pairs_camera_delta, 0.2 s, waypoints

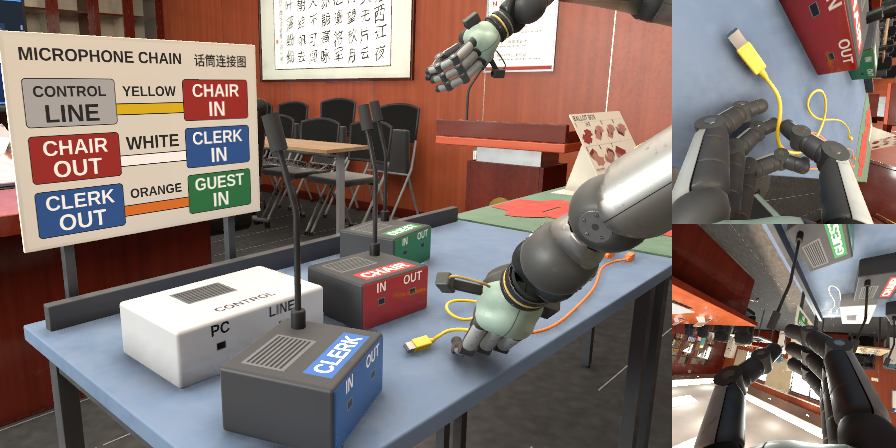R 204 -304 1228, -79 61 4, 31 45 -84, 4, tips 0 -12 145, 23 10 147, 0 10 147, -23 10 147. L 195 142 825, -16 46 88, 25 -84 48, 0, tips 0 4 142, 23 -27 147, 0 -12 148, -23 20 112. Base. Camera 1135, 0 -97 -22

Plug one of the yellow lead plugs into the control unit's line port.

R: position x=+0 y=+0 z=+0 thumb thumb_x=+0 thumb_y=+0 thumb_z=+0 index index_x=+0 index_y=+0 index_z=+0 middle middle_x=+0 middle_y=+0 middle_z=+0 ring ring_x=+0 ring_y=+0 ring_z=+0 | L: position x=+0 y=+0 z=+0 rotation rx=+0.0 ry=-0.1 rz=+0.0 grip=+18 thumb thumb_x=+0 thumb_y=+18 thumb_z=+3 index index_x=+0 index_y=+0 index_z=+0 middle middle_x=+0 middle_y=-4 middle_z=-1 ring ring_x=+0 ring_y=+0 ring_z=+1
